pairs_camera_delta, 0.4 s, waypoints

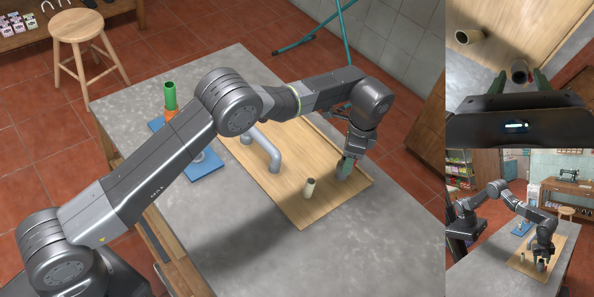R 332 31 1119, -3 64 77, 31 -73 61, 59. Base. Camera 958, 3 -63 -77

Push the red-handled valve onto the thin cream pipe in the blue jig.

position x=+0 y=+0 z=+0 rotation rx=+0.0 ry=-0.1 rz=+0.0 grip=-40 | base forward=+0 left=+0 turn_left=+0.0
